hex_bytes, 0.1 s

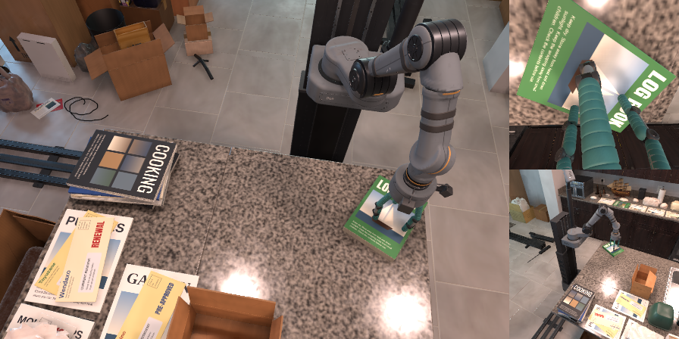R 397 982 479, 1 100 0, -59 0 81, 85. Base. Camera 1933, 0 84 54, 100 0 0

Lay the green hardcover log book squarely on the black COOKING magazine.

88587E8007FC80586057A800800800
